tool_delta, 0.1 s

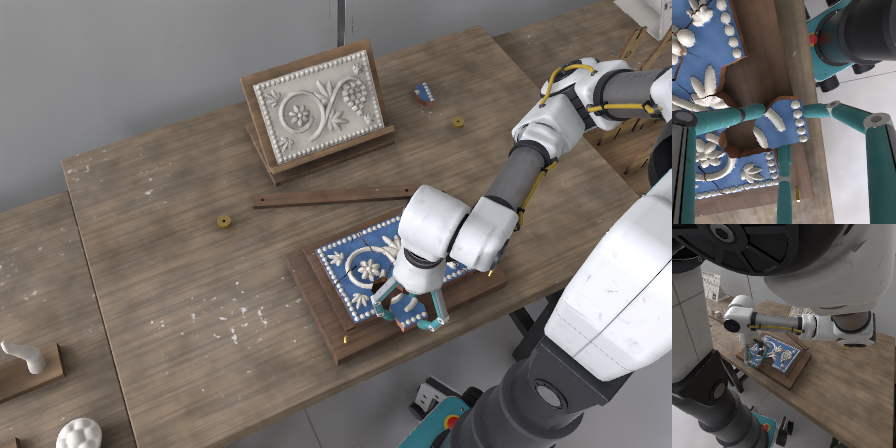R 132 941 430, 0 100 0, -29 0 -96, 48, tips 0 -30 199, 25 16 199, -27 17 199. Base. Camera 997, 0 84 55, 100 0 0

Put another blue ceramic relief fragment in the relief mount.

R499500509500500500485t500517496i482488495m520485494 B500500500
